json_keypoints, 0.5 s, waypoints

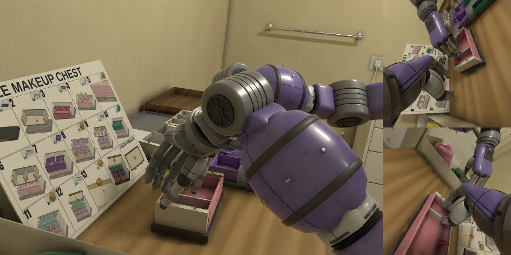R 661 70 88, 25 8 -97, -2 100 8, 22, tips 15 28 124, 24 66 126, 7 65 125, -10 40 66. L 674 206 128, 39 18 -90, -42 91 0, 36, tips 15 -21 124, 21 -73 125, 4 -72 125, -13 -72 121. Base. Camera 500 728 426, 24 -92 -32, -95 -28 9
{"right": {"points": [631.3, 59.9, 203.5, 661.2, 49.0, 85.9, 660.4, 91.2, 89.4], "thumb": [15.0, 27.9, 124.1], "index": [24.0, 65.7, 125.9], "middle": [6.6, 64.9, 124.9], "ring": [-9.9, 39.9, 66.0]}, "left": {"points": [627.1, 184.7, 236.9, 661.7, 231.6, 128.4, 685.4, 180.9, 128.5], "thumb": [14.8, -21.4, 124.1], "index": [21.0, -72.7, 125.0], "middle": [3.9, -72.0, 125.0], "ring": [-13.0, -72.4, 121.3]}, "base": [0.0, 0.0, 0.000]}

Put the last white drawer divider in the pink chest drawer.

{"right": {"points": [565.0, -122.6, 229.8, 598.3, -140.3, 113.9, 597.9, -98.1, 115.1], "thumb": [15.0, 27.7, 124.1], "index": [23.9, 65.7, 125.9], "middle": [6.6, 65.0, 124.8], "ring": [-9.9, 39.9, 66.1]}, "left": {"points": [627.1, 184.6, 237.0, 661.6, 231.6, 128.4, 685.4, 180.7, 128.5], "thumb": [15.0, -20.9, 124.0], "index": [21.0, -72.5, 125.0], "middle": [4.4, -72.4, 124.9], "ring": [-13.0, -72.1, 121.3]}, "base": [0.1, -0.2, 0.000]}
